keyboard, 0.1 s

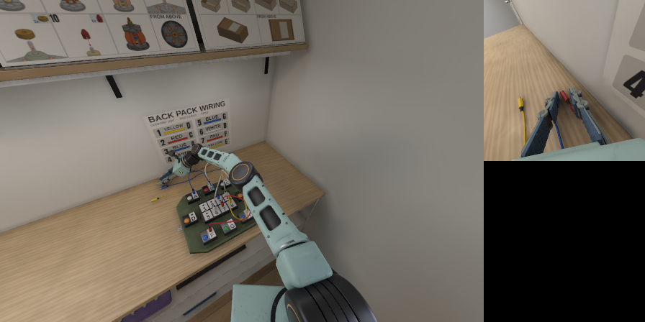R -428 661 578, -80 59 -14, -17 0 98, 26. Head 2 42. Camera 683, 0 67 74, 100 0 0

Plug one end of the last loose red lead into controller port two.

> x26
